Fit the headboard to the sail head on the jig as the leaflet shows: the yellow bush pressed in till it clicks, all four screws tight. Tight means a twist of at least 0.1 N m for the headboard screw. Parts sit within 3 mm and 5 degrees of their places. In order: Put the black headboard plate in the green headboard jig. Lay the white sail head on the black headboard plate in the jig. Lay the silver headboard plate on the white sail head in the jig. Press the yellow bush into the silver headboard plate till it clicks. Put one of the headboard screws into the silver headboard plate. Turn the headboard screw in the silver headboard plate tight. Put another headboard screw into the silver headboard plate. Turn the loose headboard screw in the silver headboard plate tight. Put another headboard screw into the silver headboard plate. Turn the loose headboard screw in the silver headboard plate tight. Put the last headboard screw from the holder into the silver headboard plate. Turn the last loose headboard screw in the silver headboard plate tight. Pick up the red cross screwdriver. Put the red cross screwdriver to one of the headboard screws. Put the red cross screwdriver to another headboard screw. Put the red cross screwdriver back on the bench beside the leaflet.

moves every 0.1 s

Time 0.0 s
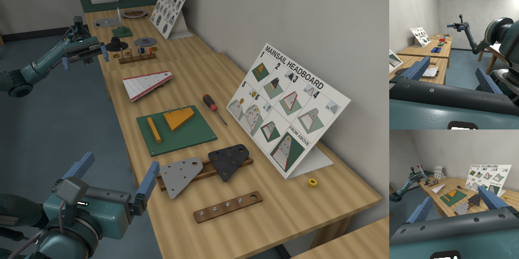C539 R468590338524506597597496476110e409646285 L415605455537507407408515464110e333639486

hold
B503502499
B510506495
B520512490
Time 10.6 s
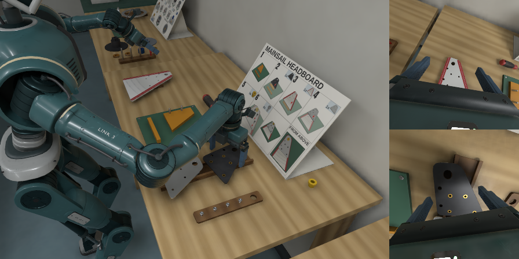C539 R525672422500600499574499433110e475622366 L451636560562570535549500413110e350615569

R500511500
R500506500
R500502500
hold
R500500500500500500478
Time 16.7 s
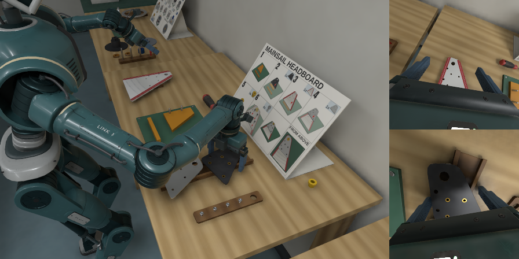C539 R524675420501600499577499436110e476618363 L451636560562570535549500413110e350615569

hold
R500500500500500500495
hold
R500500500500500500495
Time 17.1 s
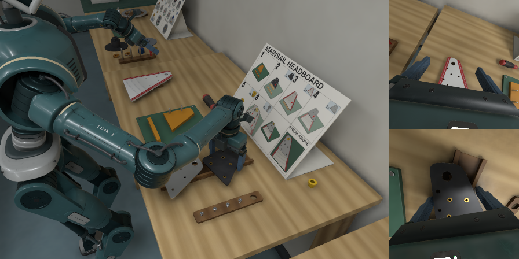C539 R524675420501600499577499436100e476618363 L451636560562570535549500413110e350615569

hold
R501500499500500499495
hold
R500500500499500500495
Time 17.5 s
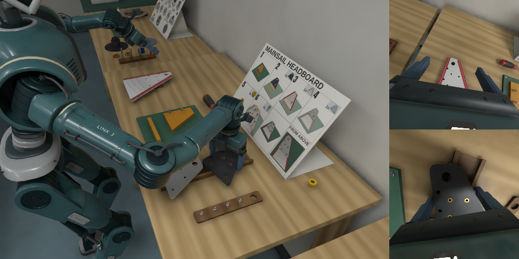C539 R524675420501600500577499436097e475618362 L451636560562570535549500413110e350615569

hold
hold
R500500500500500500505
R500499500
R502495500
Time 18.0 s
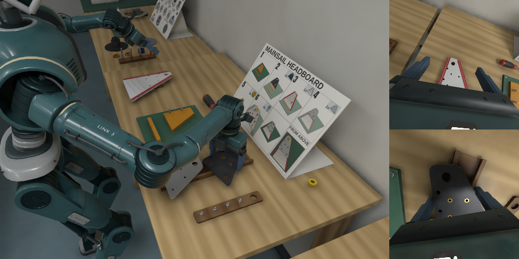C539 R524675420501600499577499436097e476618363 L451636560562570535549500413110e350615569

R505490501
R508489502500500500505
R510492501500500500505
R507495500500500500505
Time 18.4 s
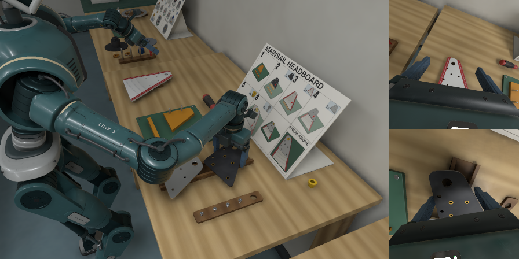C539 R527671421501600499577499436093e477617365 L451636560562570535549500413110e350615569

R502498500500500500505
R500500500500500499505
R500500500
R500500500500500500505
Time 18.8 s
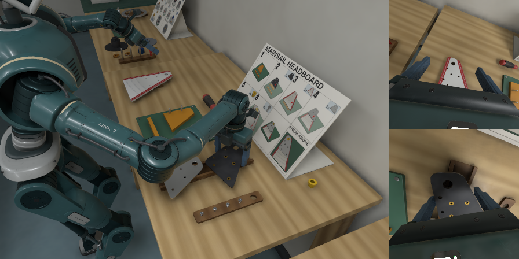C539 R528671421502600499577498436091e477617365 L451636560562570535549500413110e350615569

hold
R500503500500500500505
R500506500500500500505
R500507500
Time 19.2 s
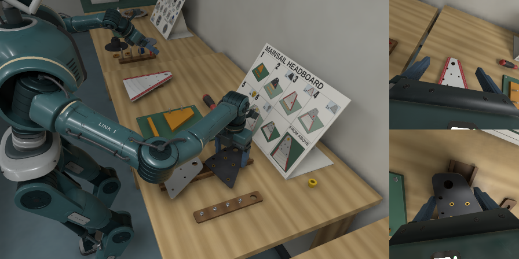C539 R528672421501600499577499436090e477617365 L451636560562570535549500413110e350615569

R500507500500500500505
hold
hold
hold
R500501500500500500521
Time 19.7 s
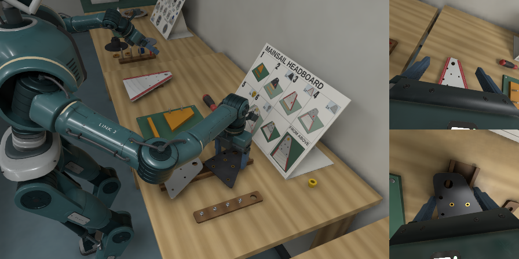C539 R528674421501600499577499436089e477618365 L451636560562570535549500413110e350615569

hold
hold
R500500500
hold
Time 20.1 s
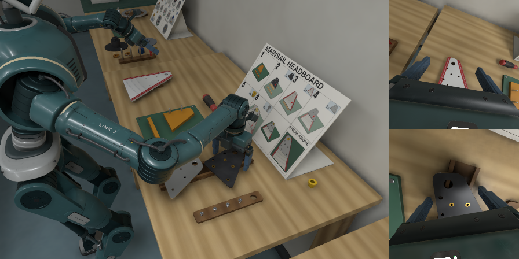C539 R528675421501600499577499436110e477618365 L451636560562570535549500413110e350615569

hold
R500495500
R500486500
R499477500
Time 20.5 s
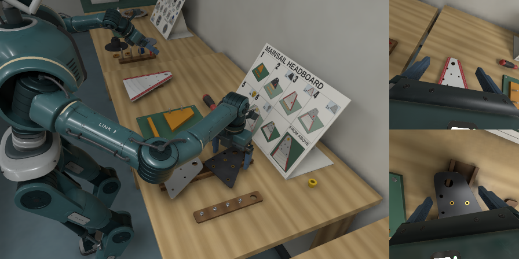C539 R528672421501600499577499436110e477617365 L451636560562570535549500413110e350615569

R497472501502501502500
R494474502505503504500
R490480503508506506500
R485486504512508509460
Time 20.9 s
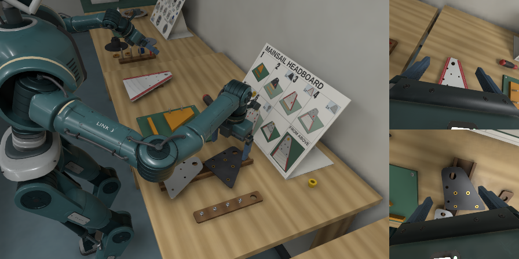C539 R525661422496600507574507433110e477614363 L451636560562570535549500413110e350615569

R481488506515510512460
R479488507517512513460
R477487508518513514460
R478486508519512515460
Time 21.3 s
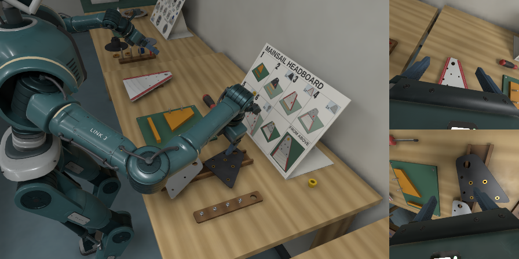C539 R516655425481592533557538427083e473616355 L451636560562570535549500413110e350615569

R480486507518511514460
R482487506515511512460
R485489505513509510460
R489492504510507507463
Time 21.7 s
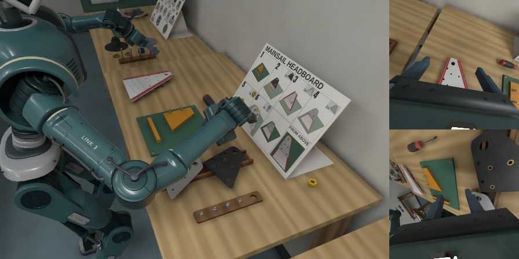C539 R508650428473577557536564432047e467618347 L451636560562570535549500413110e350615569

R492494503507505505500
R495496502505503504500
hold
hold
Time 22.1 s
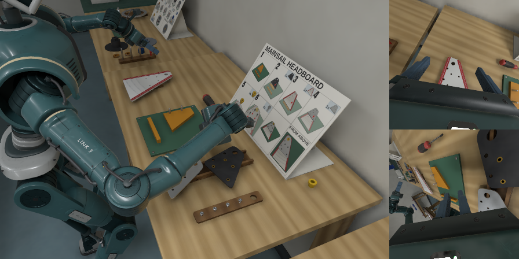C539 R506648428472571565528571435019e465619344 L451636560562570535549500413110e350615569

B500500499
B501497492
B501492478
B502487462
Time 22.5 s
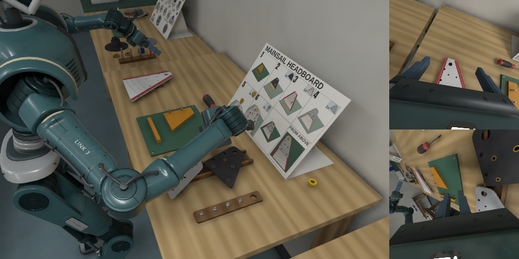C539 R506648424473571565527570434019e463619341 L455636556563570533546500411110e354615568

R500500498 B503482449
B503479440
B503477434
B503476431
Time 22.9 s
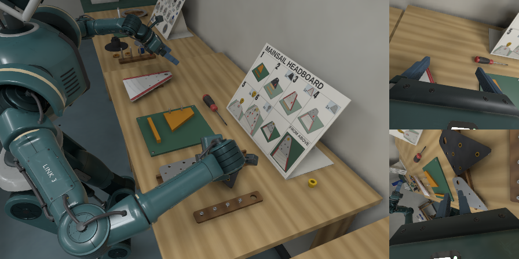C539 R506648392485571569514570431019e448618319 L479636532568570521530500405110e382615562

B503476432
B503477437
B503481445
B502485457
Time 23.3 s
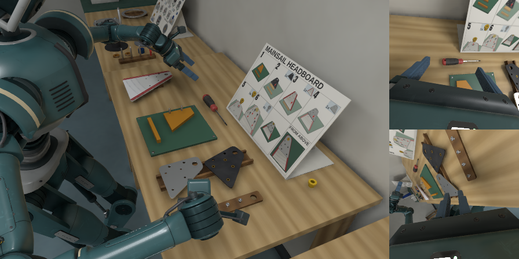C539 R499648359499571571501571429019e428618298 L500636501570571508511500401110e410615550

B501490472
B501496487
hold
hold
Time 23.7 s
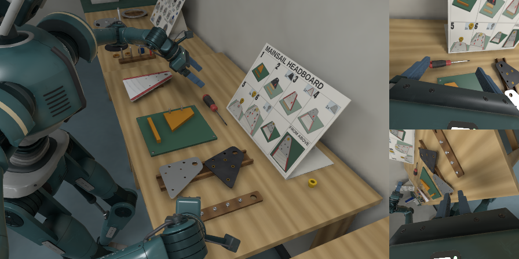C539 R496648350503571571497571429019e422618293 L505636492571570504505500400110e418615545

hold
hold
hold
hold
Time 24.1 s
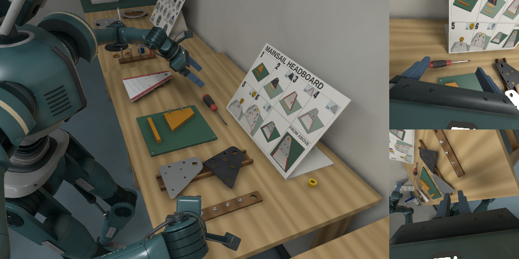C539 R496648350503571570497571429019e422618293 L504636492571570504506500400110e417615545

R507503507 L503501491498496503500
R515506514500499500500 L507503479496493506500
R524510522500498500500 L511504467495489510500
R530512528500498500500 L513505457494486513500e563524451
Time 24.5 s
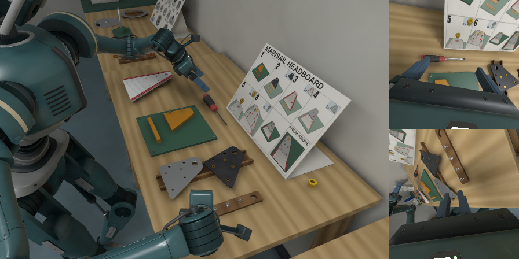C539 R504651358501571571499571429019e429621298 L508637482562578508519495402110e431626536

R536514534500497500500 L515504446492483515500e567503448
R540516538500497500500 L517504441491481516500e563485448
R539517538500498499500 L517504439491481517500e555475449
R535517536500498499500 L516504439491481517500e547470448
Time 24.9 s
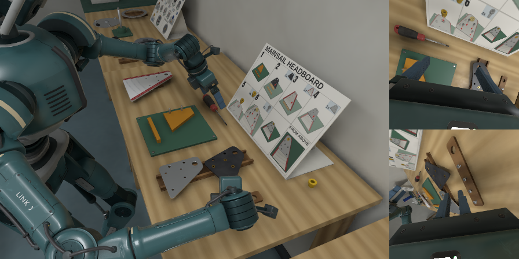C539 R520658374498571571502571429019e446624315 L515640456537592511547492412110e459622512

R527519530 L516503438491481517500e538468448
R518521523500499499500 L516504438490481517500e530466448
R509519516 L515507441490482516500e522469449
R503515510 L515511446491483514500e514476450
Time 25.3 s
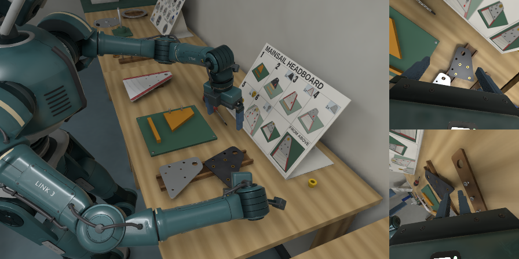C539 R526666384497571571503571429019e455625328 L522642430510599506572497430110e473607489

R501509504 L512521458493487511500e506491458
L508532470494491507500
L505539484496495504500
L503539494
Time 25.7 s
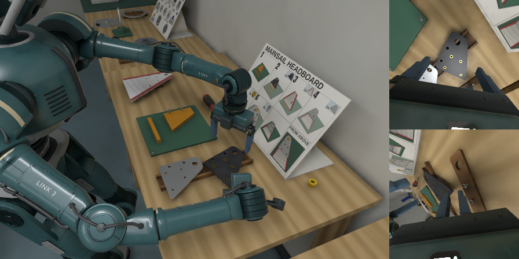C539 R527668384497571571503571429019e455626329 L526656419500600501580501440110e475607473

R500500500 L501532499
L500522500
L500511500
L500504500
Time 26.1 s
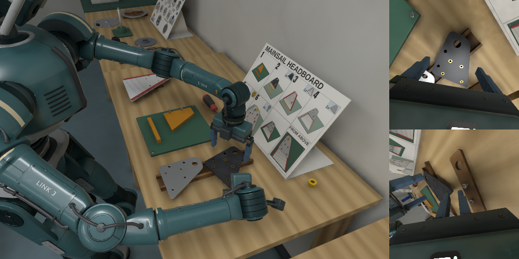C539 R527668384497571571503571429019e455626329 L526663419500600500580500439110e474612473

hold
hold
R499504506 L501509501
R498507512 L501517502500500501500
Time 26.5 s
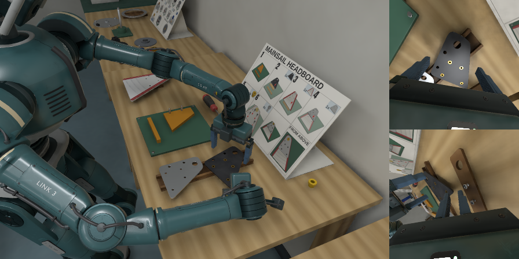C539 R526669386497571571503571429019e455626329 L526666419500600500580500440110e474612473

R498508514 L500519502
R498507512 L500517501
R499506510 L500515500
R500505508 L500513500
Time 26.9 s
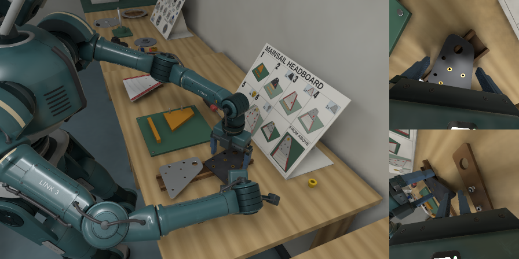C539 R526672391497571571503571429019e455628332 L526673419499600500580501439110e473616472

R500504507 L500507500
R499503506
R499502504 L500500500
hold
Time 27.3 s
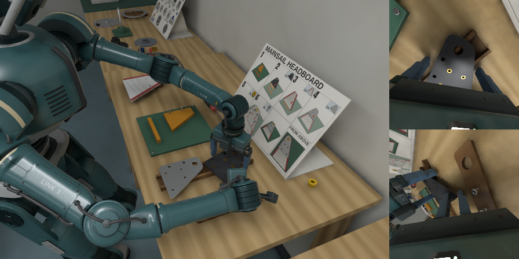C539 R525673393497571571503571429019e455628333 L526675419499600500580501439110e472616472

hold
L500500500500500500475
hold
hold
hold
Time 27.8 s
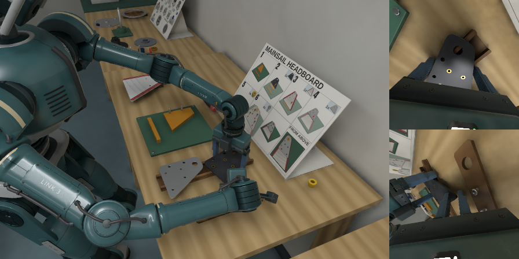C539 R525673393497571571503571429019e455628333 L526675419499600500580501439093e472616472

hold
hold
L500500500500499500492
hold
